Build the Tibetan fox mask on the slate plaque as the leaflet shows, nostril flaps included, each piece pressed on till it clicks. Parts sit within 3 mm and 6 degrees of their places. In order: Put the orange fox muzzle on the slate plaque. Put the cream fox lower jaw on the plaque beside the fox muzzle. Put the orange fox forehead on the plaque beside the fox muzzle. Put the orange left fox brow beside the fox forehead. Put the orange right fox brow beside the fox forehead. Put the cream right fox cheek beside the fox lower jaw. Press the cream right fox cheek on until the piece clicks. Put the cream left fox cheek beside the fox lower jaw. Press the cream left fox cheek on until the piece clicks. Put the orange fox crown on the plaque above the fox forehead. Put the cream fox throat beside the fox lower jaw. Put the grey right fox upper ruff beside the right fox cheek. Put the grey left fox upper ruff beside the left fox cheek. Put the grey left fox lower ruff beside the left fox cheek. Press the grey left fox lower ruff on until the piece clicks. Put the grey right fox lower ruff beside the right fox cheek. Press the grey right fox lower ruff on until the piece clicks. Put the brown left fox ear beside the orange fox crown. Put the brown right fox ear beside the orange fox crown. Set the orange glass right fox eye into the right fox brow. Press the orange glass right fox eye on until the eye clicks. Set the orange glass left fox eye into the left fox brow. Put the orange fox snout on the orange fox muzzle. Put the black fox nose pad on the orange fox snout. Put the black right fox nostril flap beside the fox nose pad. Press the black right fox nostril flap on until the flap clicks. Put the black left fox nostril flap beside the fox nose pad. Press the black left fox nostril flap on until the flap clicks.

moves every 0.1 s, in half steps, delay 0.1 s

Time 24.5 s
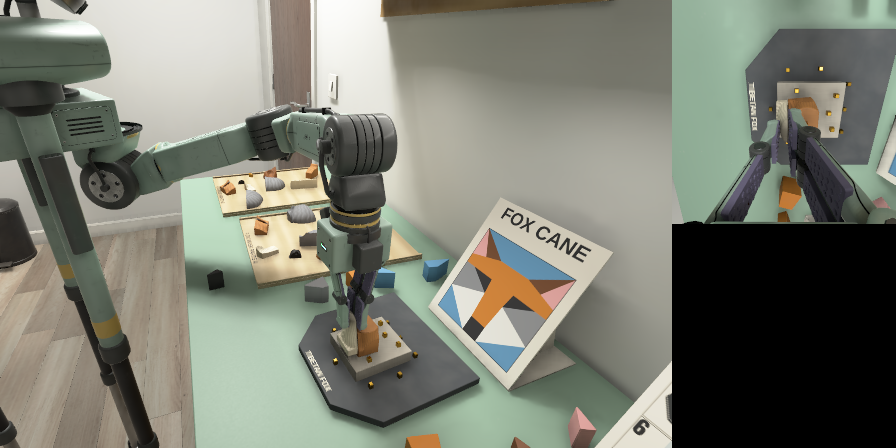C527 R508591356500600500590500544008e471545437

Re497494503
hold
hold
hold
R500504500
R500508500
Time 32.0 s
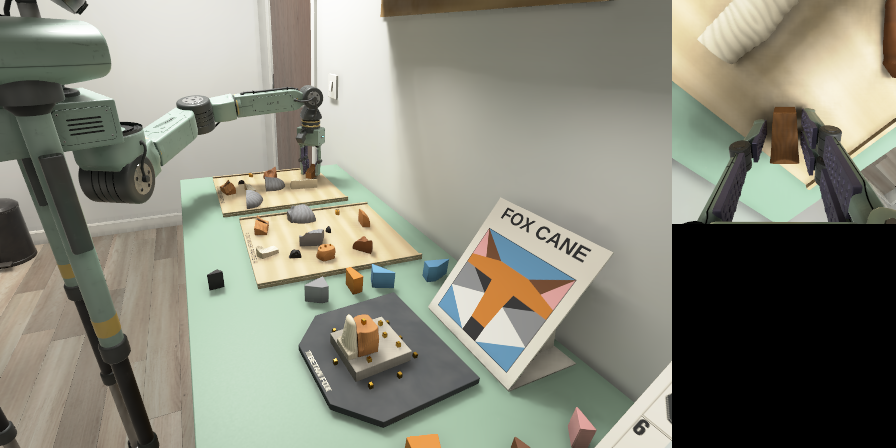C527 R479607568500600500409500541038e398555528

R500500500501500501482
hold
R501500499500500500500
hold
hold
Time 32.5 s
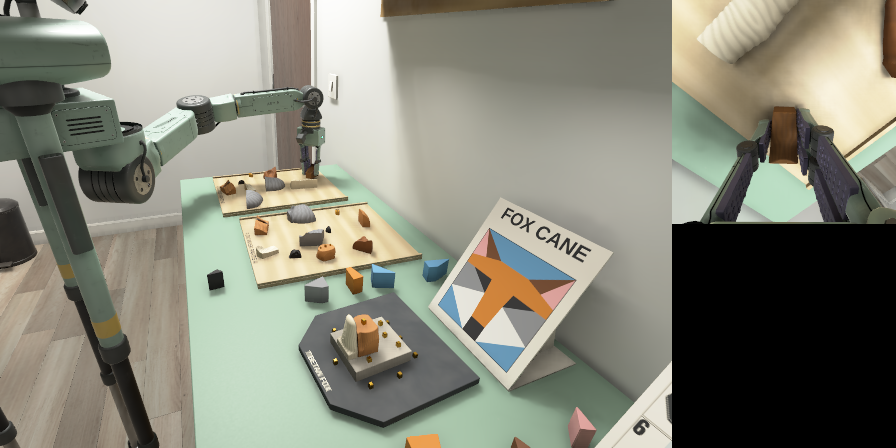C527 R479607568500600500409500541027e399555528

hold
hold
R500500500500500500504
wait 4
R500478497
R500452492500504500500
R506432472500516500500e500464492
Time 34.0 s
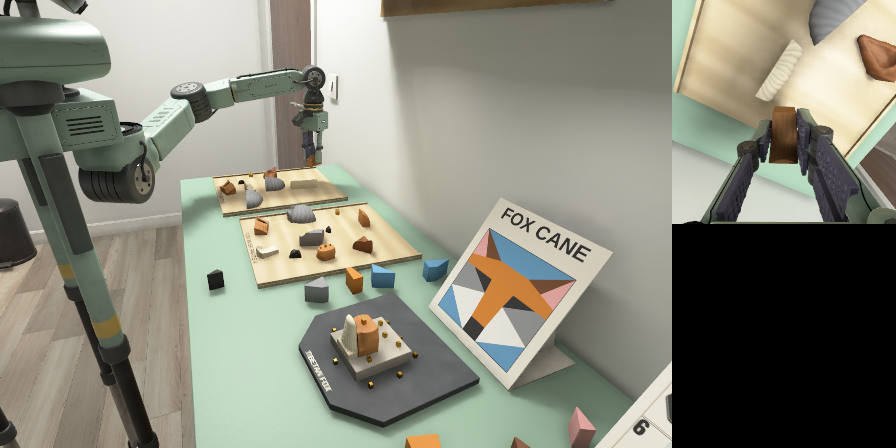C527 R483590551500600501426499567026e397546526

R523494393499558501500e503496497
R523496393497556500500
R525494394497556500500
R525494394499556501500
R523494395499556501500e531494492
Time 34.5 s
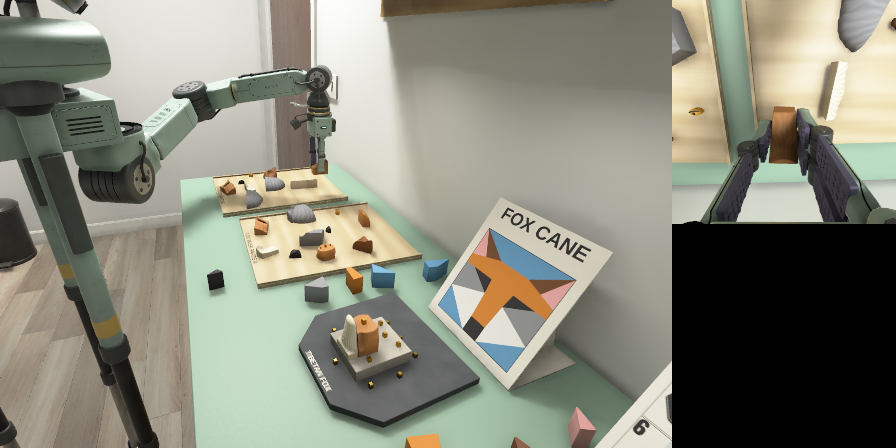C527 R489589523500600501470499595026e400545526

R523494393497558500500
R525494394499558499500
R523494393500558500500
R523494393499556501500e551498483
R525494391499558501500e555496479
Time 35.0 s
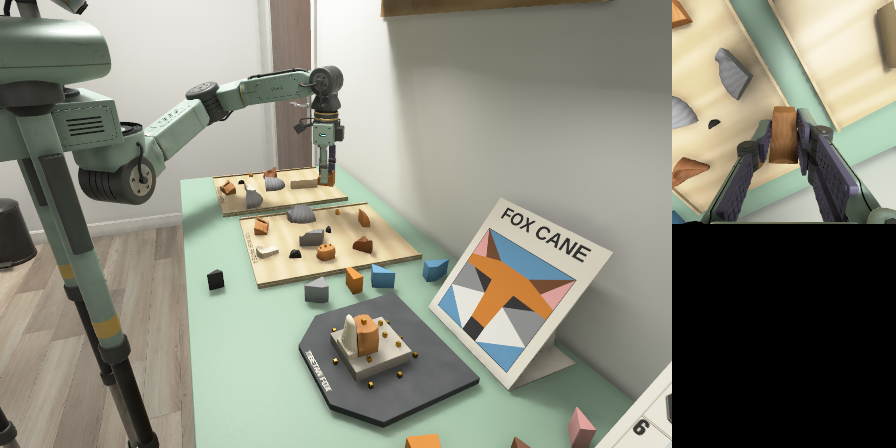C527 R495587495500600501522499597026e410545523

R525494394500558500500e558498476
R523494395499556499500e561500474
R523494395497556500500e562500469
R523494393499556501500
R525494391500556500500
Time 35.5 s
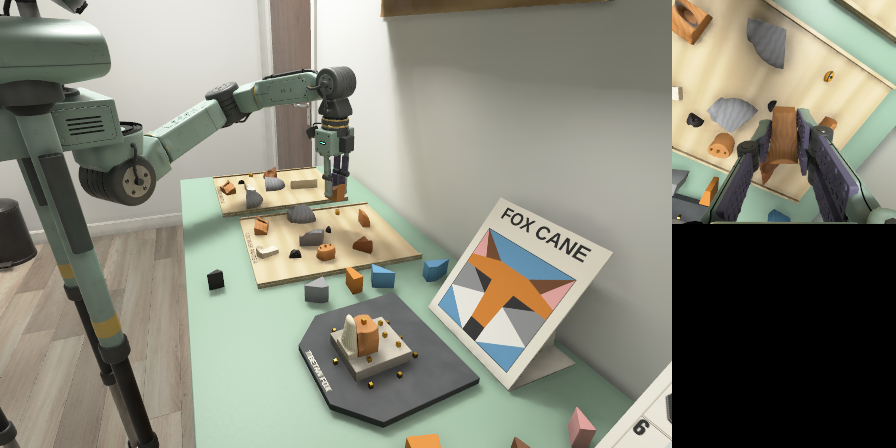C527 R501586466500600500569500573026e426544516

R525494394499556499500
R522494394499558499500e567500448
R522494394499558499500e564496442
R523492393500556500500e564500437
R525494394500556500500e563500430
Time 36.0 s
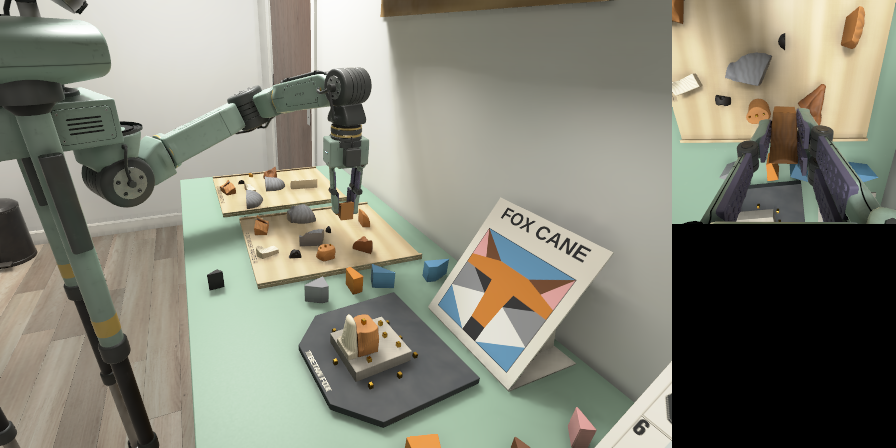C527 R508584435500600501597500523026e448545499

R523494395499556499500e557502430
R523494393499558499500e556502423
R523494393499556499500e551502418
R523494395499556499500e547502414
R522494397499556499500e542502411
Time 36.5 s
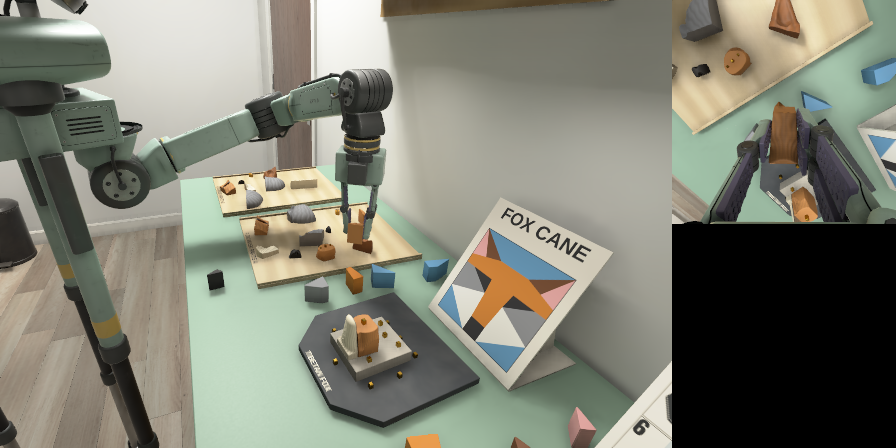C527 R514582406500600500596500471026e463545477

R522494394499556499500e536500405
R523494393499556499500e532500398
R525494394499558499500e526502396
R523498398499556499500e519506397
R523504401499552499500e511504397
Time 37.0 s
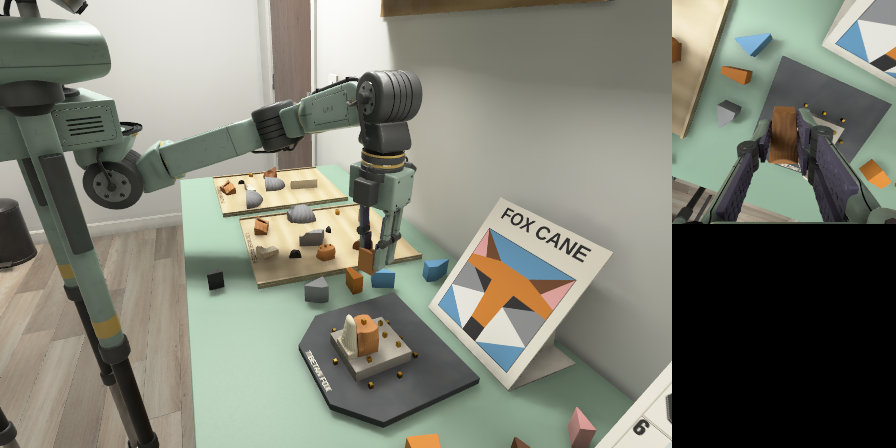C527 R519581381499600500572501430026e470545455

R519518414500546497500
R516530434500536497500
R510538465499518499500
R506538489499506499500
R503524500
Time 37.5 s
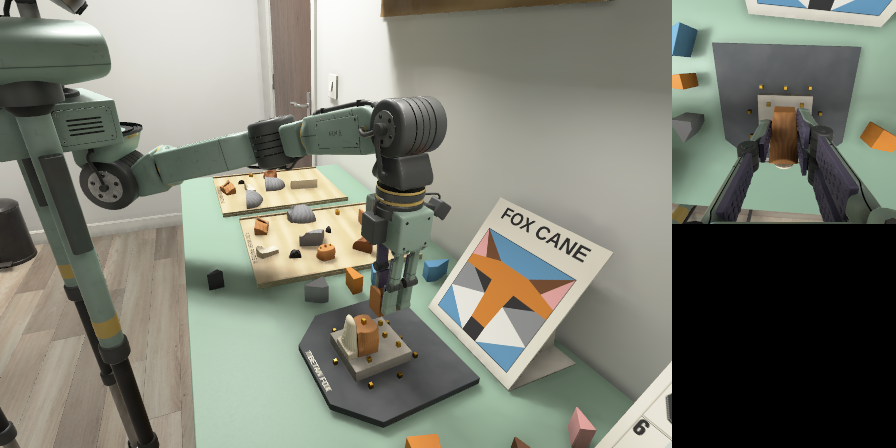C527 R523588364499600500546500411026e472549434

hold
R499500501
hold
hold
R503514500
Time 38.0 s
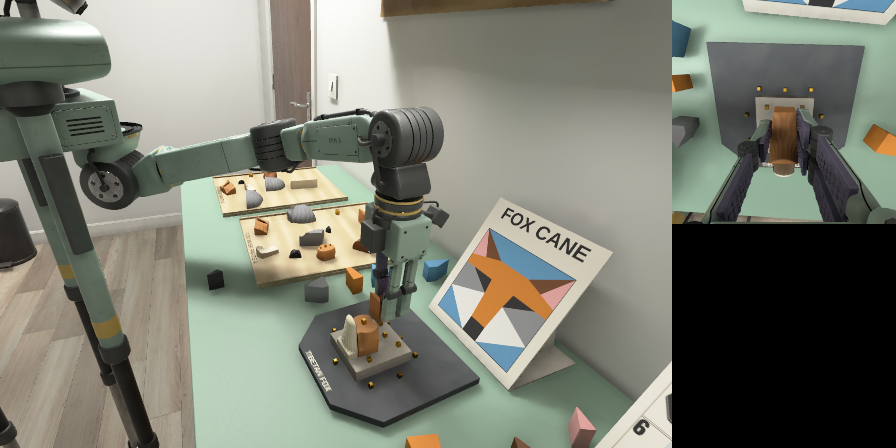C527 R523590364500600500546500411026e472551436

R504530501
R504540501
R500534500e501512513
R496524499
R496512499
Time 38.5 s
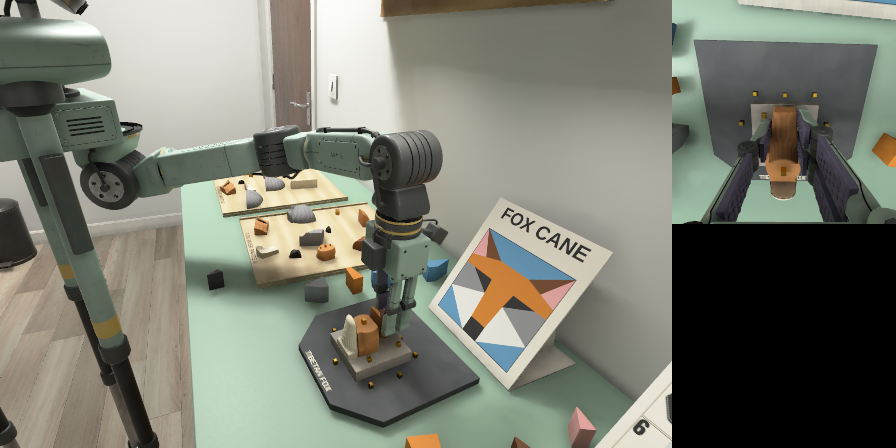C527 R524597364500600500547500411026e473554437

R499508499
R500506500
R500504500
R500504500
hold
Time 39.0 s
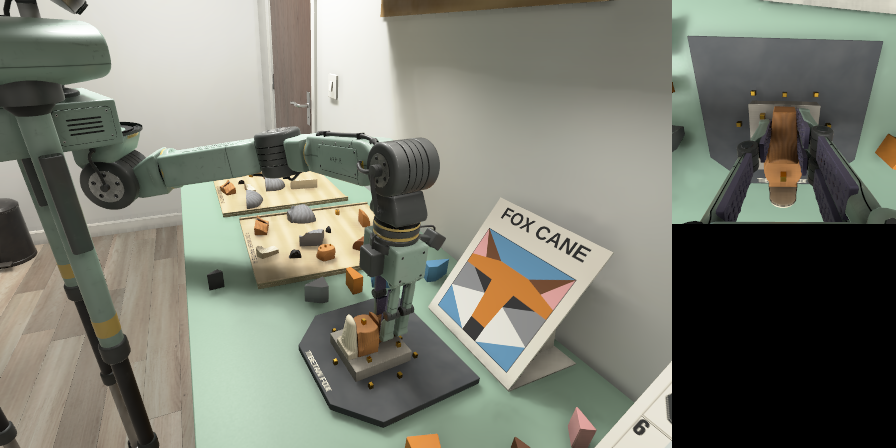C527 R523599364500600500546500411026e473555437

hold
hold
R500504500
R500508500
R500510500
R500508500
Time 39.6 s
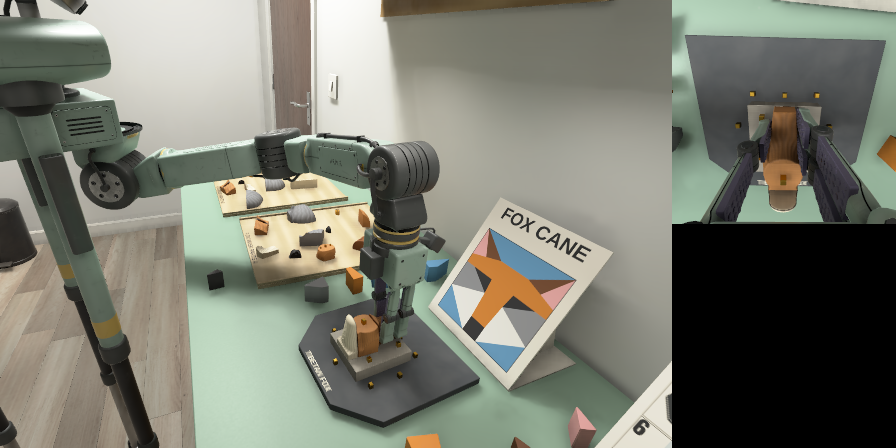C527 R523600364500600500546500411026e474556438

hold
hold
R501502501
R501500501500500500514
R501500501500498500507
hold
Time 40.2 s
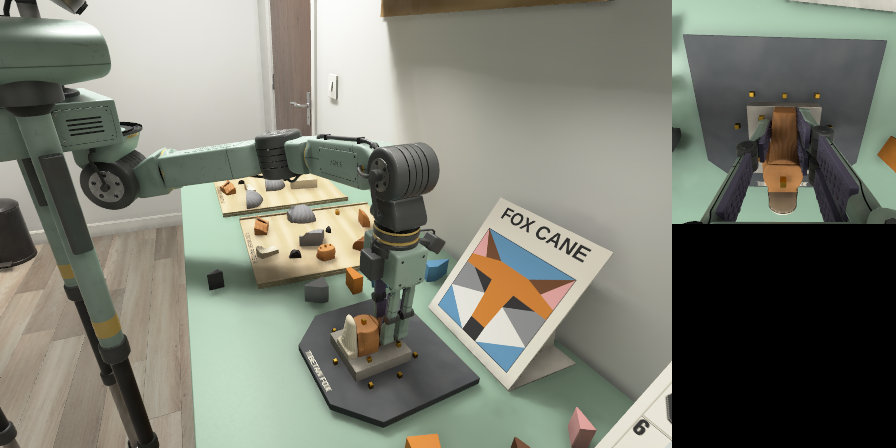C527 R523601364500600499547499412030e474556438

R499500499500500500500
R499496499
R500476500
R500452503
R496436507
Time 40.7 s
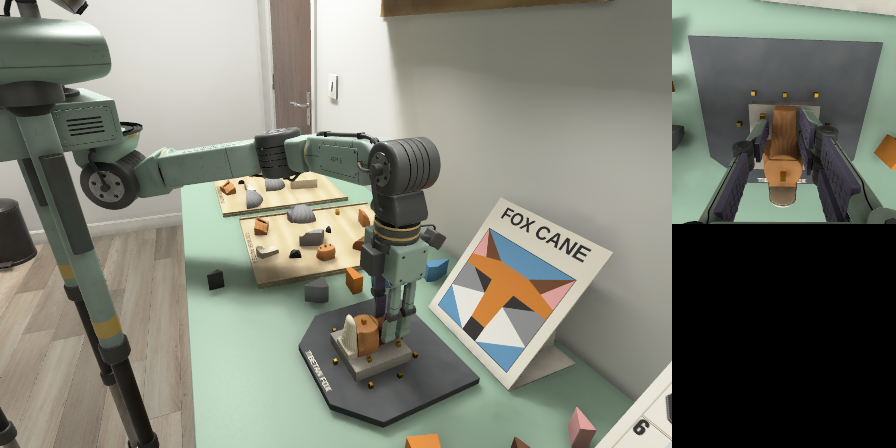C527 R523597364500600499547499412033e473555438

R489432514500502500500e490462510
R476442535500504500500e493462535
R463456556500506500528
R451478576501508501500
R444496586501508501500e485500607
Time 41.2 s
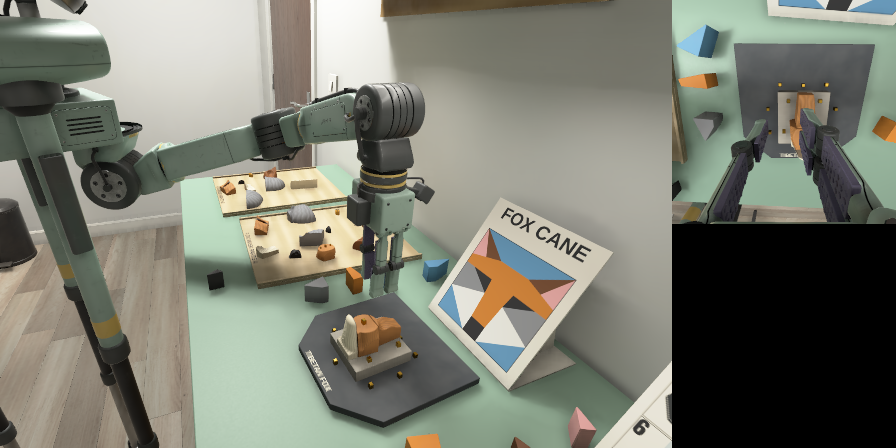C527 R516583375501600499543499410041e471547450

R441506589500508503500e472482612
R440506590500510503500e464480609
R439508592501510501500e461494606
R440508590500508503500e461508597
R439508592500508503500e456514597
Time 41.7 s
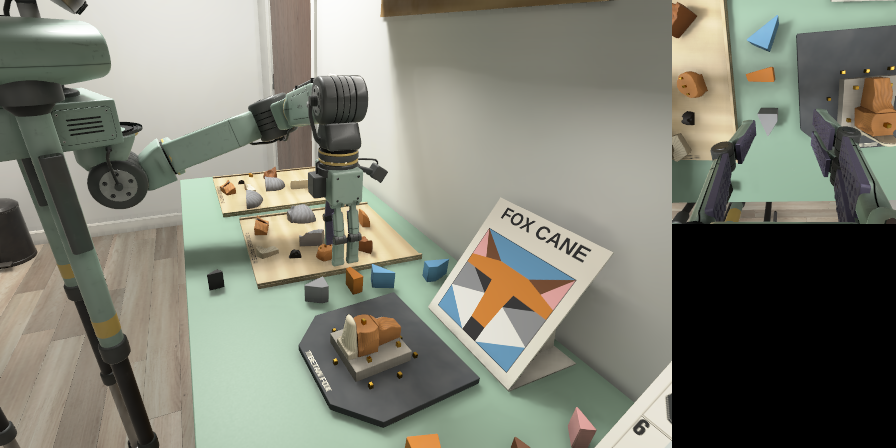C527 R500584399501600499536499407061e462545479

R440508590500510503500e450508589
R439508592501510501500e433486589
R440508590501508501500e427486583
R441508589500508503500e429504579
R440508590500510503500e429520576
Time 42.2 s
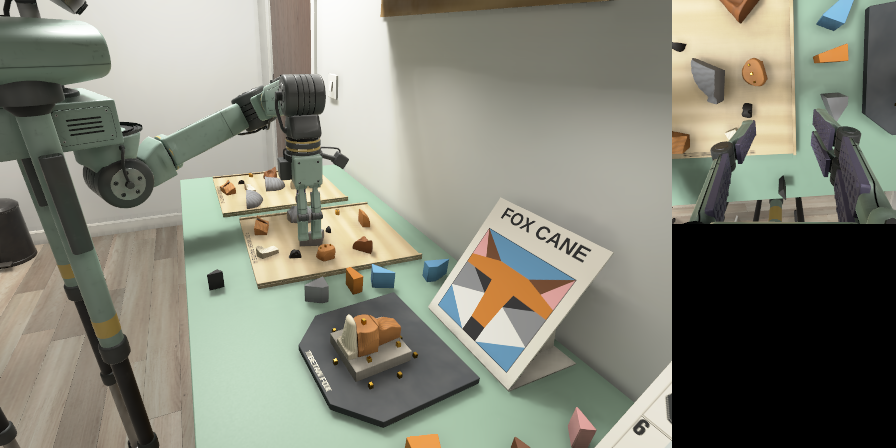C527 R486586420501600499529499404062e449544498

R440508590501510501500e416506572
R441508589501508501500e402492566
R440508590500508503500e401506562
R440508590500510503500e394508554
R441510589501510501500e387504547
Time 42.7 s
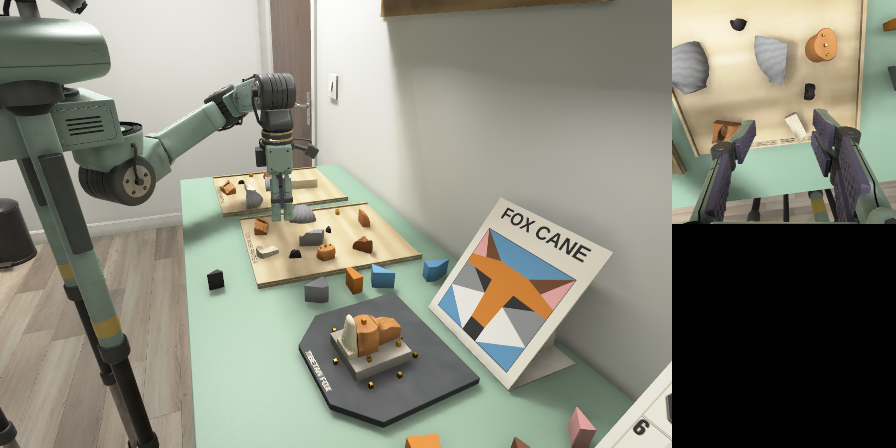C527 R470588444500600499521499402061e425547517

R443514584501508501500e382498537
R451526573501506501500e392498528
R463540556501506501500e418512519
R479542532
R493538513
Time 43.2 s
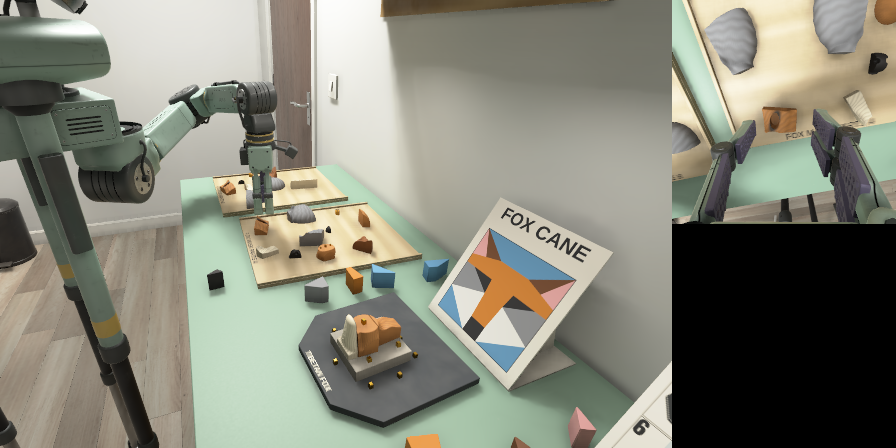C527 R457595463500600500514500401061e396548527

R499522501
hold
R500500500
hold
R500502500
R500516500
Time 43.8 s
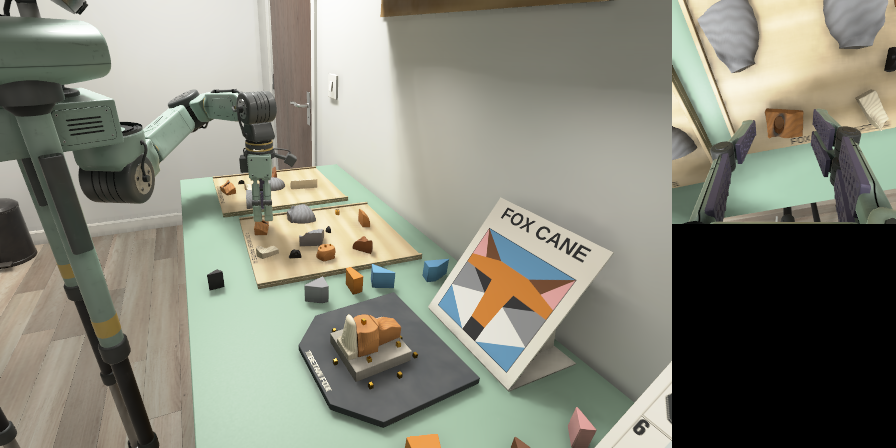C527 R457599464500600500514500401061e395552528

R500534500
R500542500e499518504
R500538500e496514504
R500522500e497508503
R500510500
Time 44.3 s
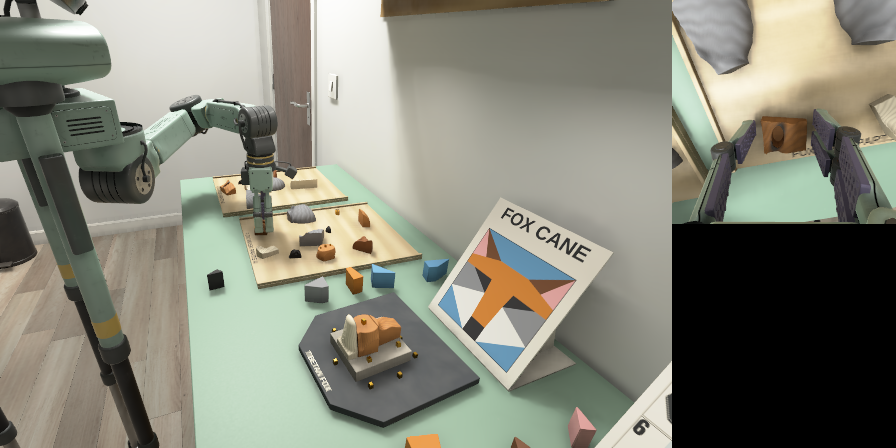C527 R457607464500600500514500401062e395555529

R500502500
hold
R500500500500500500482
hold
hold
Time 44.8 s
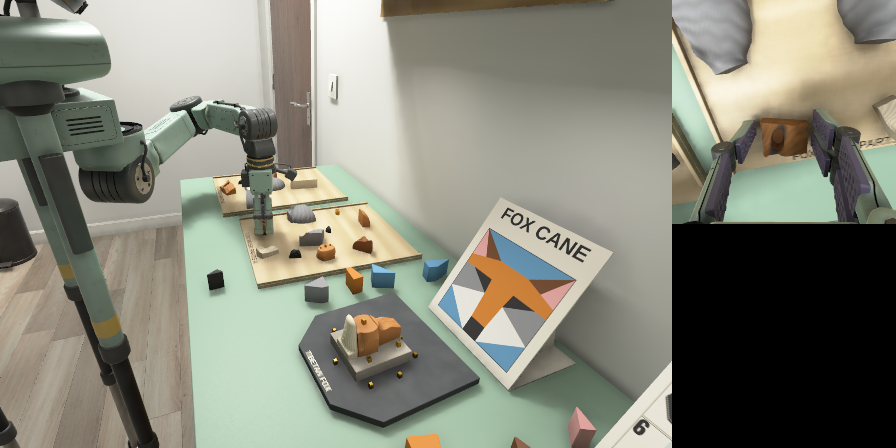C527 R457608464500600500514500401059e395556529

hold
hold
hold
hold
hold
R501476499
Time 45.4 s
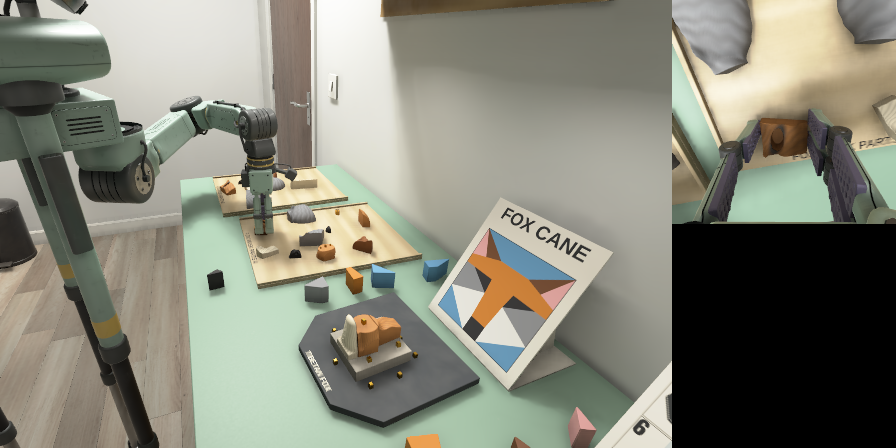C527 R457608464500600500514500401051e395556529

R506452492499496499500
R520440472500482500500e535454485
R536444448500468503500e562432472
R549452427499456501500e581426460
R556462417500450500500e596448455
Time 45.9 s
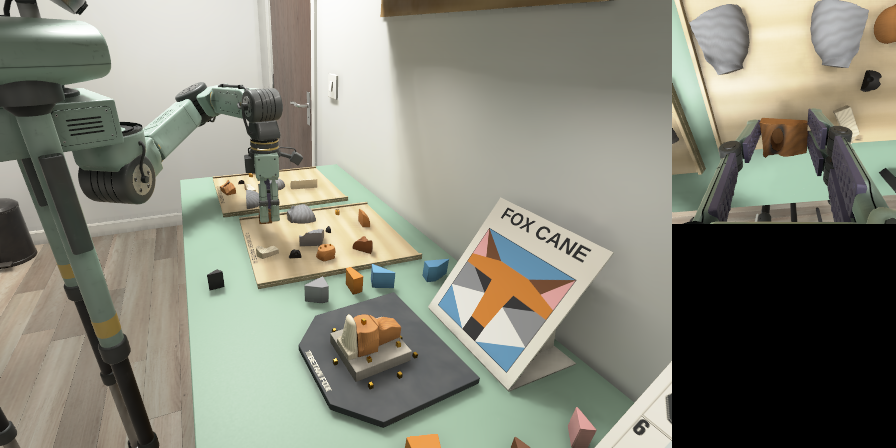C527 R462595456499600500530500405051e402546525

R563474410501444499500e609466448
R561484408499444499500e608486444
R561486408499444499500e605498441
R561486408499444499500e604506434
R563486407499444499500e592500428
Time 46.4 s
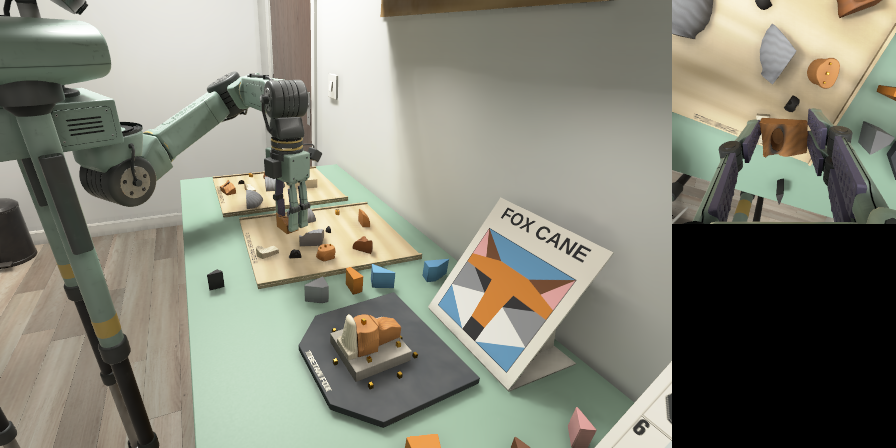C527 R480589430499600500576501435051e435538507

R563486407500442497500e590506423
R561486408500442497500
R561486408499442499500
R564484408499442499500e564500408
R564486408499444499500e559504406
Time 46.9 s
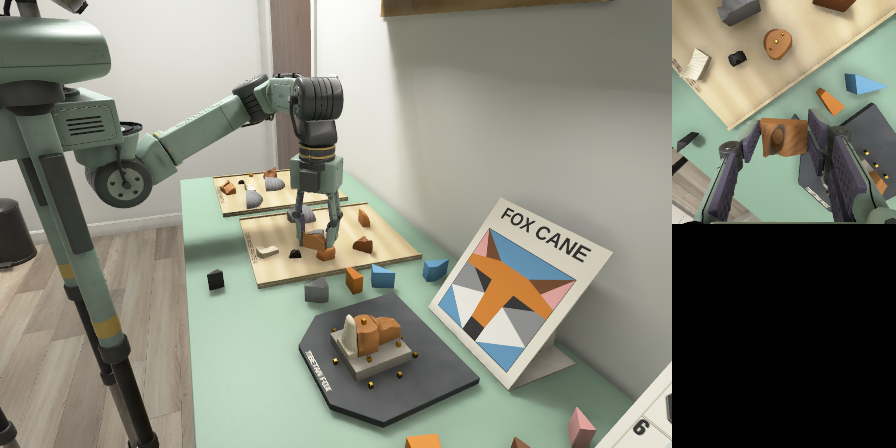C527 R495585407499600500598501478051e452536489

R564488408500444500500
R563486407500442497500
R561490408500444497500
R560496413500446497500e525496397
R551512427499454499500e518500412
